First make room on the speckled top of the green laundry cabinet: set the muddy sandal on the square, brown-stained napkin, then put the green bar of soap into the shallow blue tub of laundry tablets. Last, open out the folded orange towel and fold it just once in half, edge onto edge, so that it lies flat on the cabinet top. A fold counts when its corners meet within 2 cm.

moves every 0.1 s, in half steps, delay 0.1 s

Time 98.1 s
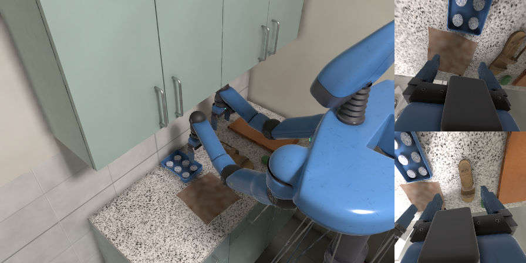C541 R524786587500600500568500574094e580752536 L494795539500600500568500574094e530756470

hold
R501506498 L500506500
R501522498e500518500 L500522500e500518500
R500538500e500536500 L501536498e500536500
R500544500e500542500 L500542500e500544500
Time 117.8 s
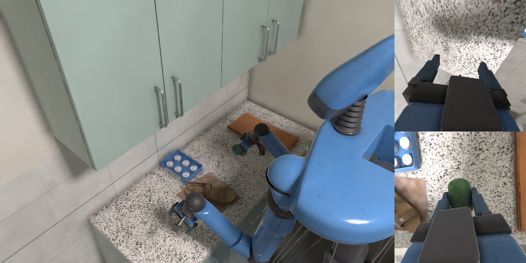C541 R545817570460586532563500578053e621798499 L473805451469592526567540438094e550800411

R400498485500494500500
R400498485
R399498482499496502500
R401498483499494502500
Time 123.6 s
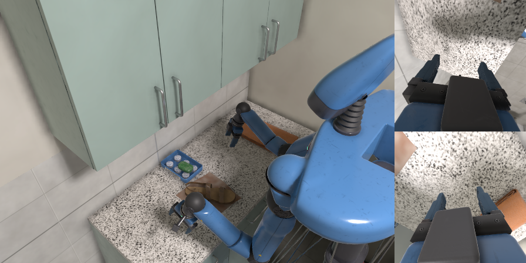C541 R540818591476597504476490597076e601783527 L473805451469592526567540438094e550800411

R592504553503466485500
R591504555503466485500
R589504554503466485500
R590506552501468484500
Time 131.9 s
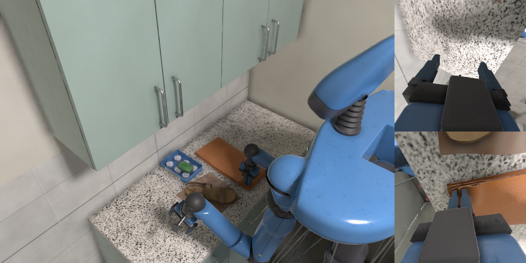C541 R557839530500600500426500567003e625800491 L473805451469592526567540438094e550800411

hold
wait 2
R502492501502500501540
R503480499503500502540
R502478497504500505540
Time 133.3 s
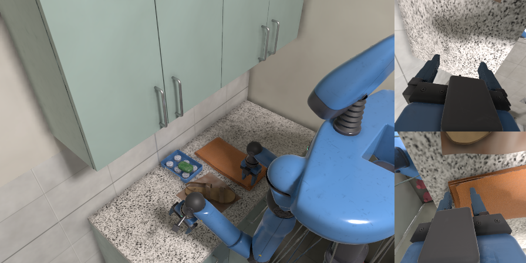C541 R557835530497600502426497567046e625800491 L473805451469592526567540438094e550800411

R496524502
R500514500
R501506498500500500500
hold
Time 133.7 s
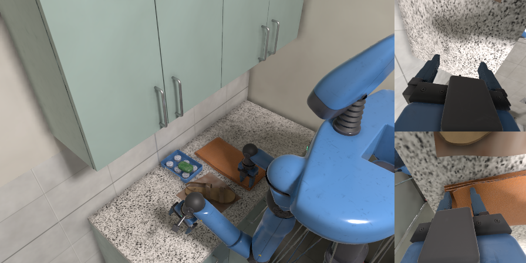C541 R556840531500600500426500567046e623800492 L473805451469592526567540438094e550800411

R500502500
R500502500500500500490
R500502500500500500490
R500502500500500500490
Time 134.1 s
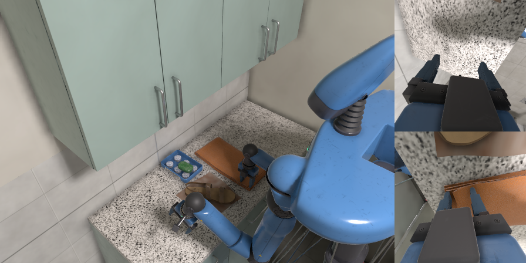C541 R556840531500600500426500567046e623800492 L473805451469592526567540438094e550800411

hold
R500502500498500499490
R500502500498500499490
R500502500500500500490
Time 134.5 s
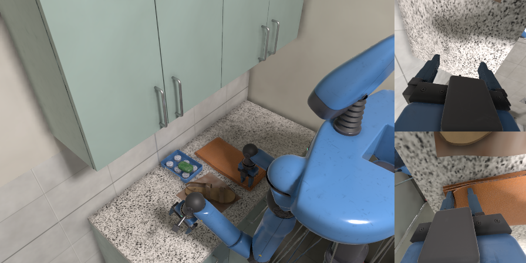C541 R556840531500600500426500567035e623799492 L473805451469592526567540438094e550800411

R501502498500500500490
R501504498500500500490
R500502500500500500492
R500502500500500500492
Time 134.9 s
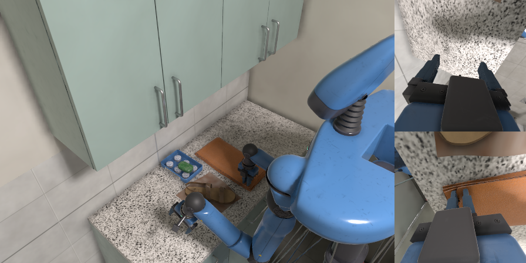C541 R556840531500600500426500567016e623800492 L473805451469592526567540438094e550800411

hold
hold
hold
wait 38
R501484506502508504500 L519502515498500499460
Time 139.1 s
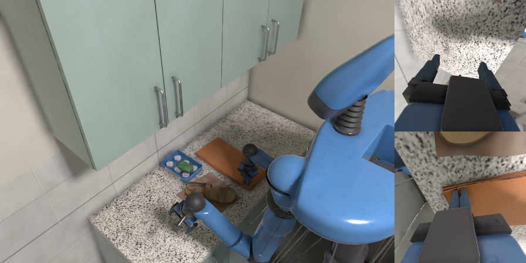C541 R556840531500600500426500567006e623800492 L473805451469592526567540438094e550800411

R503462514504516508500 L537504531497500498460
R506450523507520512495 L551506546498500499460
R508446532509526515500 L562506558
R509452537512530515500 L568506561501500498500
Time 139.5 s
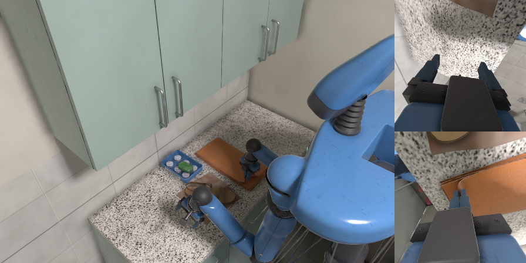C541 R556831535493600505436492576006e624800492 L482806459470592524568539437087e553800411

R512462539511532509500 L568506561502500497466
R512468544510534507500 L566508560502502497500
R512468547512534508500 L566508560502502497500
R514470548511534509500 L566508563503502495500
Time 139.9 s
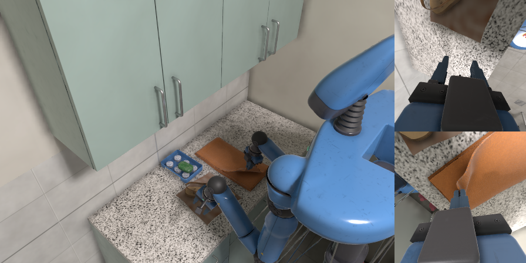C541 R559822544488598515458481589003e624800493 L497807472471592525568538437053e558800410

R516470549509534508500 L568508561504502493500
R516472551508534505500 L568508561505502492500
R518476553508534505500 L568508561504504491500
R520480554508536503500 L568508561503504488500
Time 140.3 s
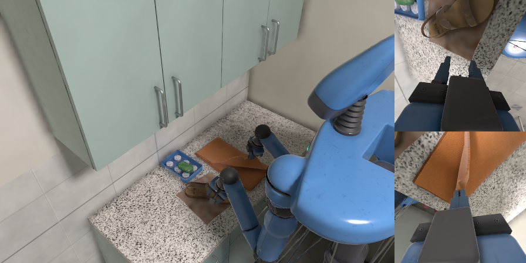C541 R563815555487596525483473595003e623799495 L512809486476593528569537438046e558800412

R520484554505536503500 L568508561502502487500
R519492548501536506500 L569508562502502487500
R515496539499534509500 L569508562502502487500
R513498535496534509500 L568514561498502484500
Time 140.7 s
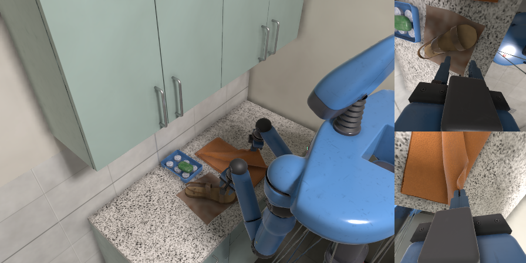C541 R567812567491595530510471595003e620798500 L528810500485594529571531437046e557800419

R512500532495534511500 L566520560497502483500
R512502532496534509500 L564528559490502486500
R514504533495536508500 L562534555486500488500
R515506536493536507500 L557542552482500491500
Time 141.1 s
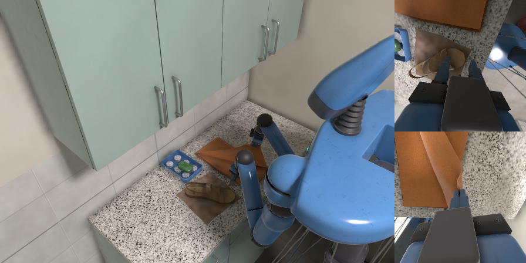C541 R570812574492595529537476590003e619797504 L542815513495597523573519435046e557797429

R514506533493534507500 L554548550477502495500
R514508533493534507500 L550548547474500495500
R515510536494536506500 L546548542474500495500
R516510537496536507500 L536548533482500498500
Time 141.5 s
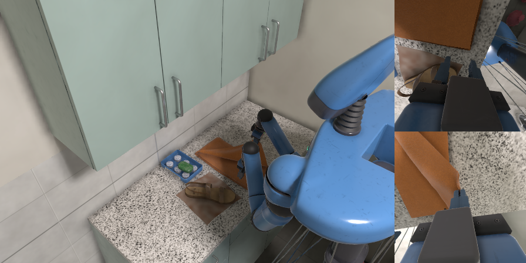C541 R573813582494597525561484578003e617796509 L554826524499600505574504433046e559793443

R515508536499532509500 L523544523
R511506527502526508500 L511534512
R505504518504520505500 L503522502
R502502508503510502500 L501510498
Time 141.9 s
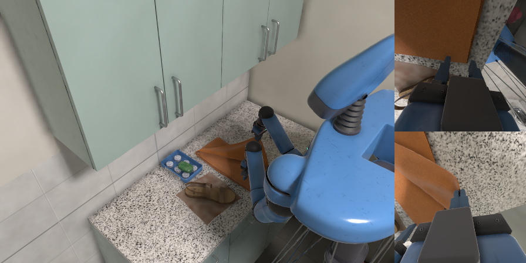C541 R576815589494596526577488562003e617794513 L559834529500600499574500433046e561789450

R502502504 L500504500
R502502501
L500502500
hold
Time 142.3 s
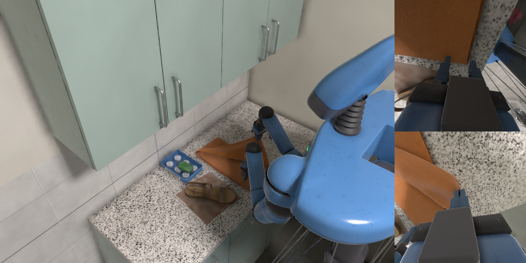C541 R576815590494596527579488560003e617794513 L559835529500600500574500433046e561789450

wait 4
R500500500
L500502500
hold
hold
L499516497
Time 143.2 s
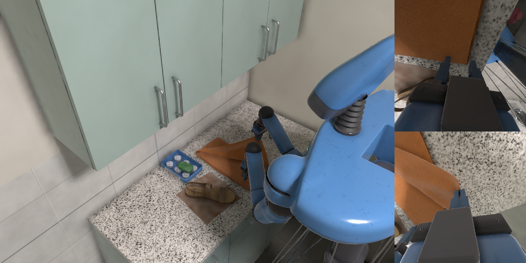C541 R576815590494596527579488560003e617794514 L559835529500600500574500433046e561789450

L501530496
L501532496
L501524498
L501514498
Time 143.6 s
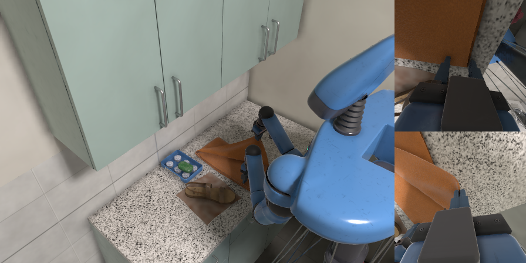C541 R576815590494596527579488560003e617794514 L559840528500600500574500433046e561790449

hold
hold
hold
L501504498500500500460
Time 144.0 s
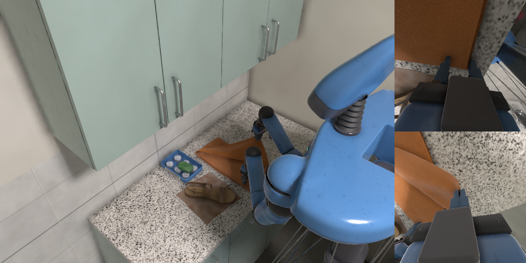C541 R576815590494596527579488560003e617794514 L559841528500600500574500433046e561790448

L501502498500500500460
L500502500500500500460
hold
hold
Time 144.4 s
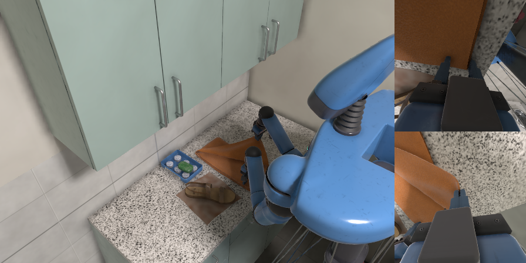C541 R576815590494596527579488560003e617794514 L559841528500600500574500433040e561790448

L501502498498500499490
L501502498500500500491
L498502499500500500490
L498504499500500500490
